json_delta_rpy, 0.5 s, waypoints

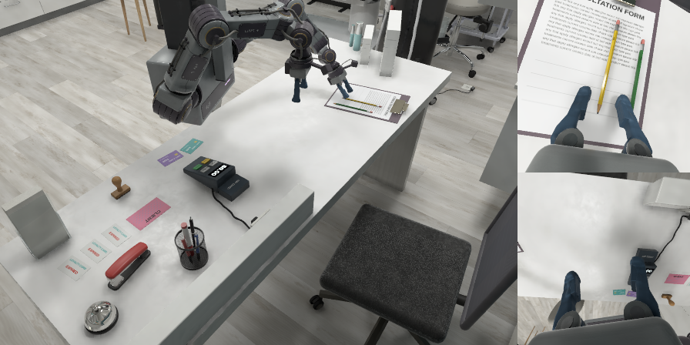R 367 -19 316, 0 0 -100, 0 -100 0, 72. L 450 477 40, 58 -9 -81, -15 -99 0, 36. Base. Camera 639 -1069 962, -28 69 -67, 94 34 -4

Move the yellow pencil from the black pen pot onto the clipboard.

{"right": {"position": {"x": 0.0, "y": 0.1, "z": 0.1}}, "left": {"position": {"x": -16.2, "y": 2.9, "z": 91.4}, "rotation": {"roll": 0.0, "pitch": 0.1, "yaw": 0.0}}, "base": {"forward": -0.2, "left": -0.2, "turn_left": 0.0}}
